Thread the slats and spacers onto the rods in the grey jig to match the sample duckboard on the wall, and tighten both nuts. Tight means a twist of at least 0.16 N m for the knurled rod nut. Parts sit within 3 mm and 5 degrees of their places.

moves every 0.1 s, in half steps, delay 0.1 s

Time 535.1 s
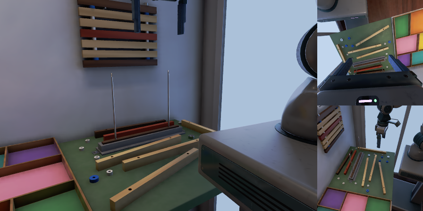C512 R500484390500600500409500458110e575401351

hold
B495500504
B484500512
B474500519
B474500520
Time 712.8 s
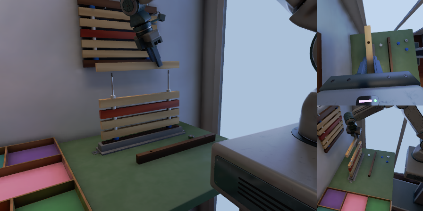C512 R499507457535590524556500417017e547427395

R502508499
R500508500
R500508500
R500508500
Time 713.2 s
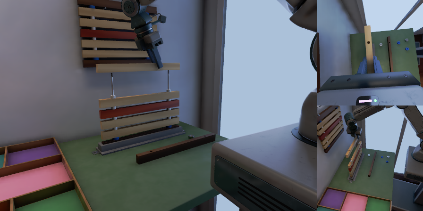C512 R499509457534591523556500417017e547428396

R500506500
hold
hold
hold
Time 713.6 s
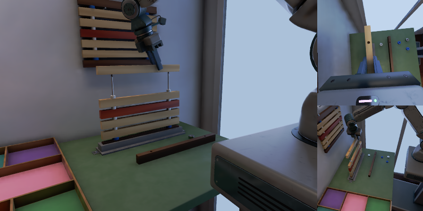C512 R499510457534591523556500417017e547428396

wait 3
R499514498
R499532498
R502550499
R501556497
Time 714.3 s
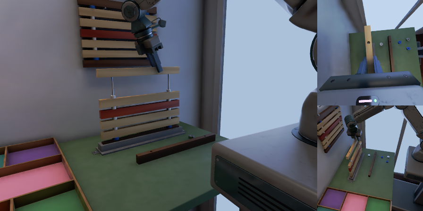C512 R499516457535591523556500417017e546429397

R499554498
R500548500
R501536502
R500524500
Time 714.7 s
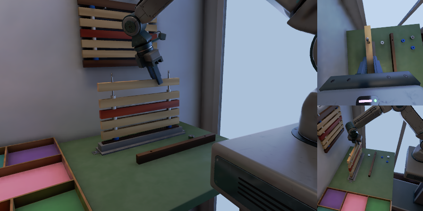C512 R499527457535591524556500417017e544433400

R500510500
hold
hold
R500500500500500500521
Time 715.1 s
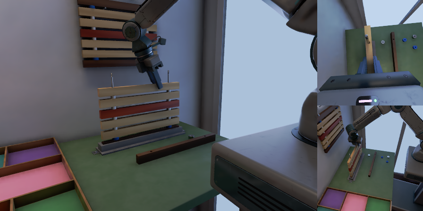C512 R499528457535591524556500417017e544434400

hold
hold
hold
R502490499
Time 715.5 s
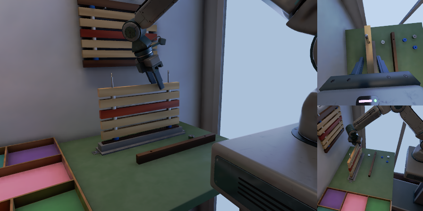C512 R499528457535591524556500417038e544434400

R502470499
R508448488499506498500
R520432469501512497500
R536446454504520494500
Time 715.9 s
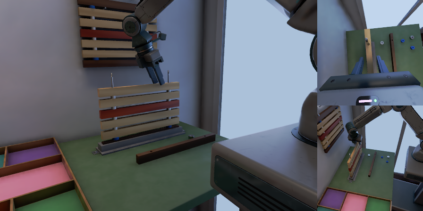C512 R500520456536591523553500415038e546428396

R553480448505526492500
R564518450503530490500
R572546453502532489500
R574564459502532489500
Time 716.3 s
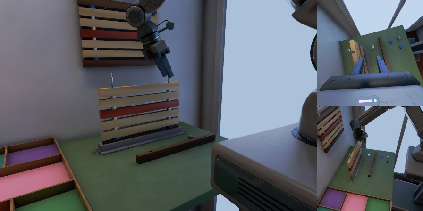C512 R512518444545587517536500407038e549423391

R567576463502532489500
R566578466502530489500
R567576463503530490500e497520525
R569574463501530491500
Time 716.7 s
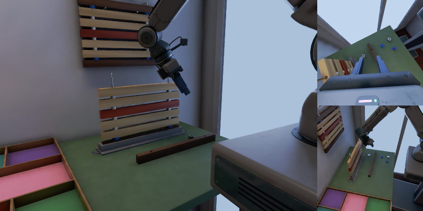C512 R527534436555583507513500401038e548426395

R568578465498528490500
R566582466498528490500
R567580463500530489500
R564572465499528492500
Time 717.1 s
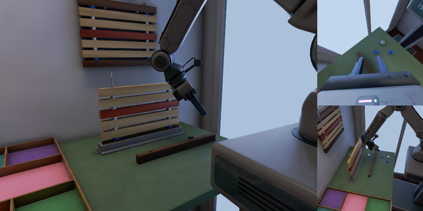C512 R544554427562578492488500401038e546434402

R555566470497524493500
R543552479500520494500
R530536484500514496500
R518518491499508498500
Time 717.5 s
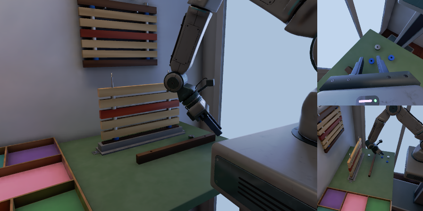C512 R553565422564575483474500403038e545441408

hold
R500502500
hold
hold
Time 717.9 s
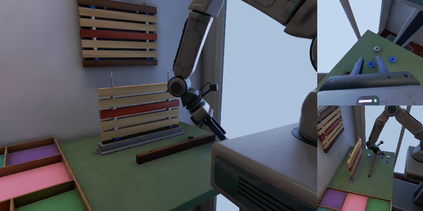C512 R555566421564574481472500404038e545442409

hold
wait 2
R501512502
R501526504
R500534504
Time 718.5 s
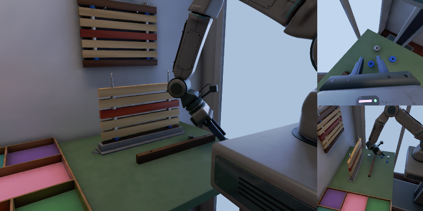C512 R555569422564574481472500404038e544444410

R500534500
R500528500
R500522500
R500516500
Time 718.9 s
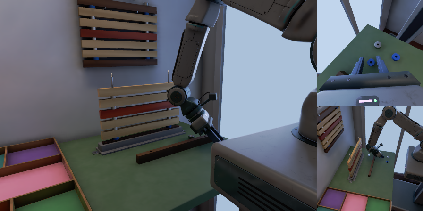C512 R555575422564574481472500404038e542449412

R502512499
R500508500
R500506500
hold
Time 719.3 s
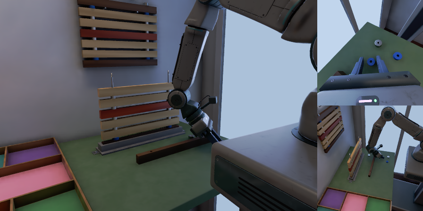C512 R555577422564574481472500404038e541451413

hold
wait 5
R500500500500500500480
hold
hold
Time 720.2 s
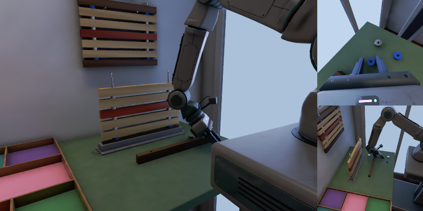C512 R555577422564574481472500404023e541451413

hold
R500488500
R500470500
R497446508500494500500
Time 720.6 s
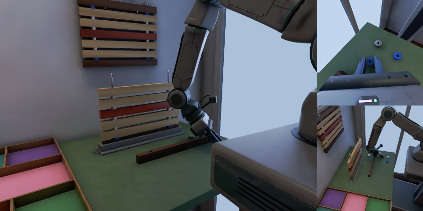C512 R555573422564574481472500404023e542449412

R493422520500484500500
R483410532500476500500
R474412542499470498500e516448464
R467418549499466498500
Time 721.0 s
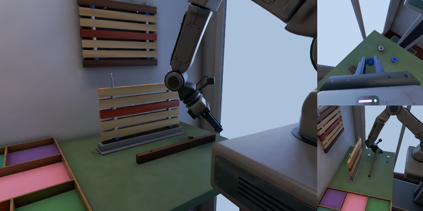C512 R551557428566575492488500401023e546436404

R461422549500464500500
R456424547500464500500
R452428547502464499500
R446432549502464499500
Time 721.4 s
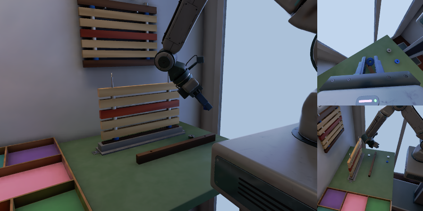C512 R542540439566575510515500401023e547429397

R443436548500464500500
R445436547500462500500
R445432547500462500500
R443430548500464500500
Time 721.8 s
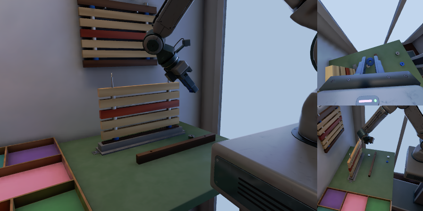C512 R530525450560575528542500409023e547425392

R443430548502464499500
R444432545502464499500
R446436542500466500500
R451448538500468500500
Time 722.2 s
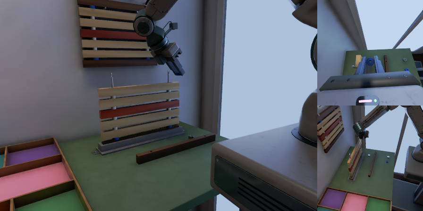C512 R517511460551574543564499423023e548422389

R459462533500474500500
R470484522503482501500
R484508513503490501500
R494516507500496500500
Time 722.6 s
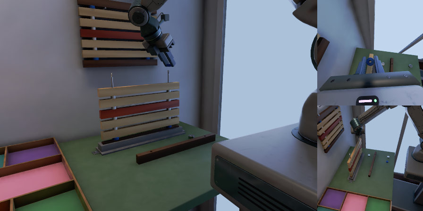C512 R511507465544574550575500434023e547423389

R497510503
hold
hold
R502502499
R503504501
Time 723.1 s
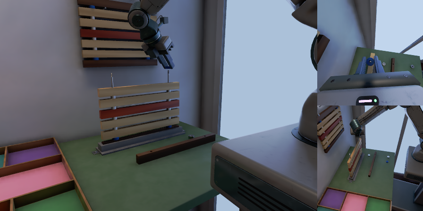C512 R510508465544574550575500434023e547423390

R503506501
R501506502
R500508500
R500508500
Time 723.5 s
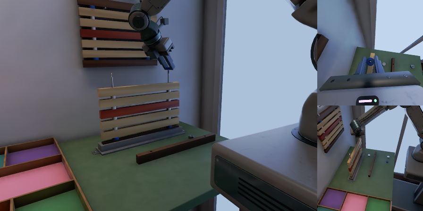C512 R511509466544574550575500434023e547424390

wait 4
R500504500
hold
hold
R503496501
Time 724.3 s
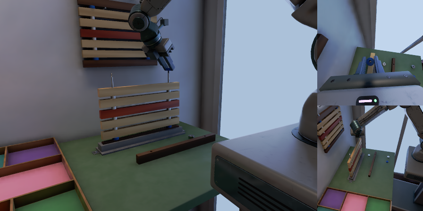C512 R511510466544574550575500434023e547424390

R503490501
R503490501
hold
R500504500
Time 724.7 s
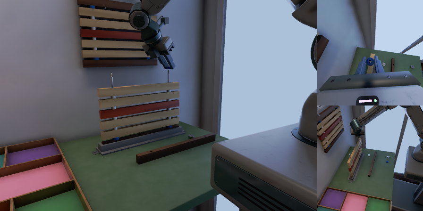C512 R511508466544574550575500434023e547423390

R500508500
R500508500
R500508500
R500508500
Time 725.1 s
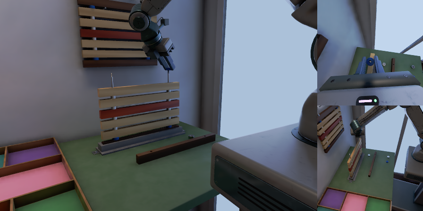C512 R511509466544574550575500434023e547424390

hold
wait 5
R500500500
R500492500
R497486499
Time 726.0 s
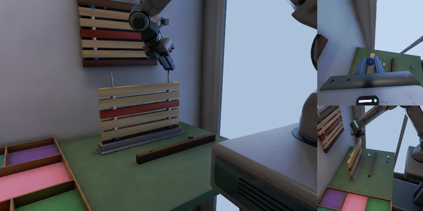C512 R511509466544574550575500434023e547423390

R496484495
R489488487
R483494479
R483498479
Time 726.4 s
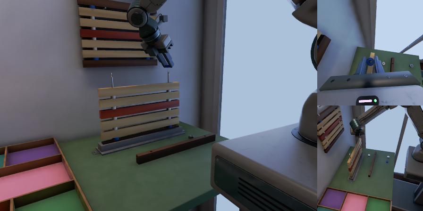C512 R509506463544574550575500434023e547423388

R487498484
R493500492
hold
R500500500
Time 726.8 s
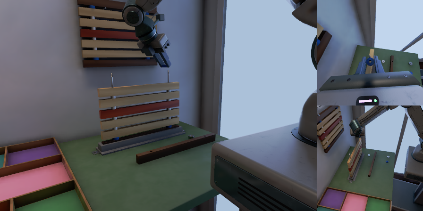C512 R507506461544574550575500434023e546423388

hold
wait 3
R507500508
R512500515e511500511
R515502518e511502511
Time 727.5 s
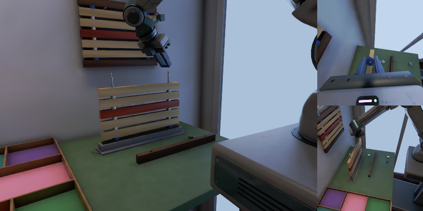C512 R508506462544574550575500434023e547423389

R515504518
R510506515
R506506510
R505504507
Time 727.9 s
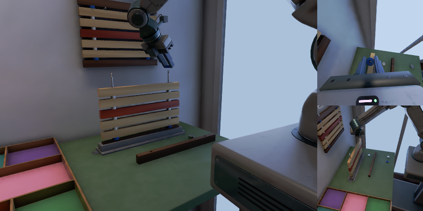C512 R510507466544574550575500434023e547423390

hold
hold
hold
R500504500
R500506500
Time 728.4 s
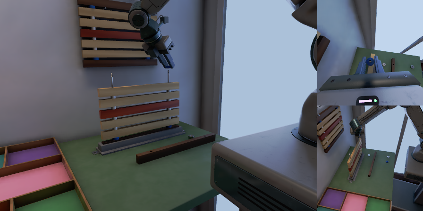C512 R511508466544574550575500434023e548423390

R500508500
R500508500
R500508500
R500508500
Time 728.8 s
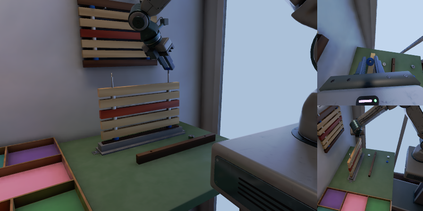C512 R510510466544574550575500434023e547424391

hold
hold
hold
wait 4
R501516502
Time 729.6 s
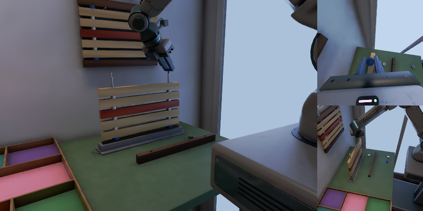C512 R510510466544574550575500434023e547424391

R501534502
R501544502
R500546500
R499538498
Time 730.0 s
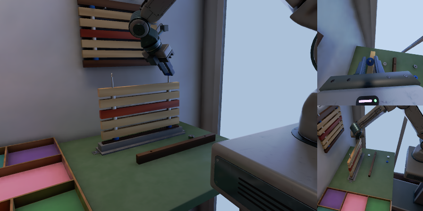C512 R510517466545574550575500434023e545427394

R499524498
R499512498
hold
R500500500
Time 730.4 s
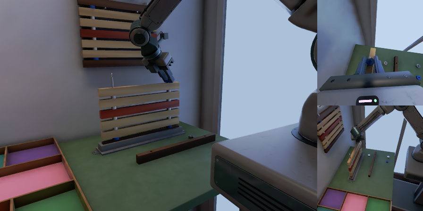C512 R510522466544574550575500434023e544429394

hold
R500498500500500500515
hold
hold
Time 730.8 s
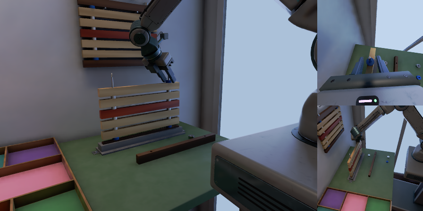C512 R510522466544574550575500434038e544429394

hold
R499498498
R489488487
R479478474
R480476460500504500500
R491486450500512500500
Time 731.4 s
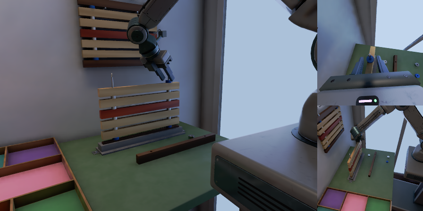C512 R507518462545574550575500434038e543427391

R517506444500522500500
R542524441500530500500
R553534439500536500500
R556534435500538500500
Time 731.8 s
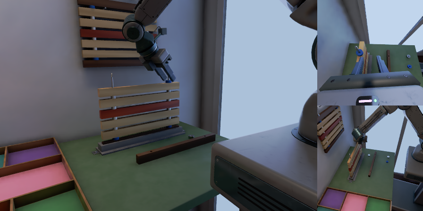C512 R513521450553574541562500421038e542425389

R555536438500538500500
R554540440498538501500e505502509
R552544441497538499500e505506513
R552546441499536498500
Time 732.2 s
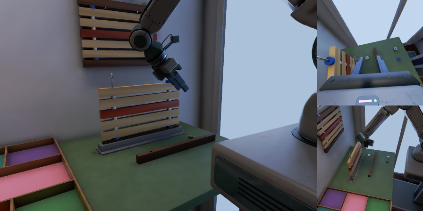C512 R524529436562575525537500407038e543425389

R548548441500536500500
R546550441498538501500
R544554447498538501500
R542556447500538500500
